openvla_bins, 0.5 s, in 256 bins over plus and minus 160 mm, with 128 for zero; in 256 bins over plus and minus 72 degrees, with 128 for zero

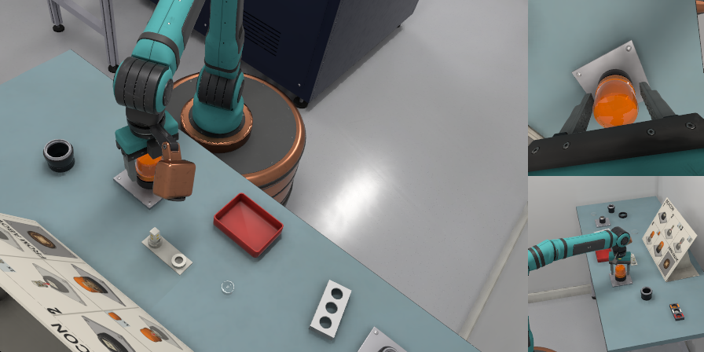R -237 -20 997, -14 60 79, 78 -43 46, 71. Camera 854, 15 -60 -78

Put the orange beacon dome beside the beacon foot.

128 128 128 119 164 175 165
